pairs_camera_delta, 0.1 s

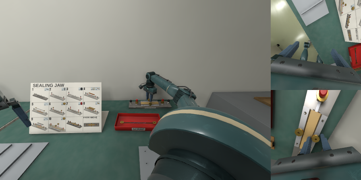R 119 79 778, 1 89 46, -59 -37 72, 32. L -378 124 241, 0 88 47, 63 -36 69, 110. Base. Head -51 28. Camera 1310, 0 -88 -47

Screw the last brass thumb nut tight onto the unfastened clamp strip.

R: position x=+0 y=+0 z=+0 rotation rx=+0.5 ry=+15.5 rz=+8.1 grip=-13 | L: position x=+0 y=+0 z=+0 | base forward=+0 left=+0 turn_left=+0.0
